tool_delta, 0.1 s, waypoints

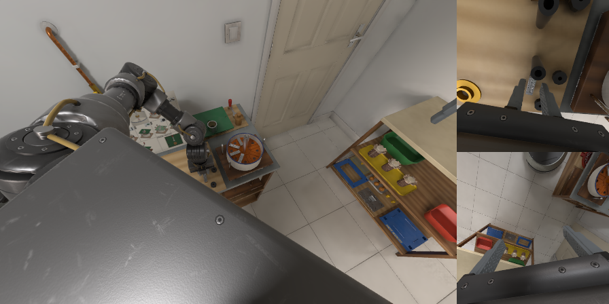R 526 278 225, 0 100 0, -85 0 53, 110. L -123 758 332, 0 100 0, 97 0 26, 28. Base. Head 32 59. Camera 814, 0 86 51, 100 0 0

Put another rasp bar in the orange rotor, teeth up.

R500501499 L501499522500500500500 B500500500 E500500
